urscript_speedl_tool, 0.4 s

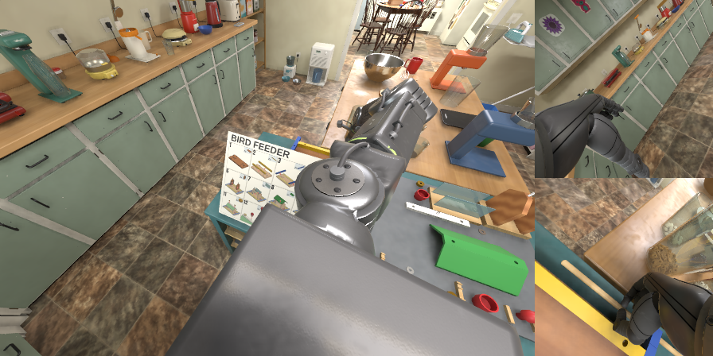R 352 580 593, -19 89 -41, 38 45 81, 0, tips 15 29 90, 16 45 92, 6 37 54, -9 35 49, -18 34 44. L -502 365 16, -18 97 18, 68 26 -68, 81, tips 13 10 103, 18 -89 104, 3 -90 105, -11 -90 102, -24 -88 86. Base. Head -60 52. Camera 601, 0 79 61, 100 0 0

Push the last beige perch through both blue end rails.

speedl(in_tool([0.047, 0.001, 0.000, 0.00, 0.00, 0.00]), a=5) # right
rq_move(254) # right
set_thumb([0.000, 0.000, 0.000]) # right
set_index([0.000, 0.000, 0.000]) # right
set_middle([0.000, 0.000, 0.000]) # right
set_ring([0.000, 0.000, 0.000]) # right
set_little([0.000, 0.000, 0.000]) # right
speedl(in_tool([0.000, 0.000, 0.000, 0.00, 0.00, 0.00]), a=5) # left
rq_move(0) # left
set_thumb([0.000, 0.000, 0.000]) # left
set_index([0.000, 0.000, 0.000]) # left
set_middle([0.000, 0.000, 0.000]) # left
set_ring([0.000, 0.000, 0.000]) # left
set_little([0.000, 0.000, 0.000]) # left
set_base([0.000, 0.000, 0.000])
set_head([0.00, 0.00])
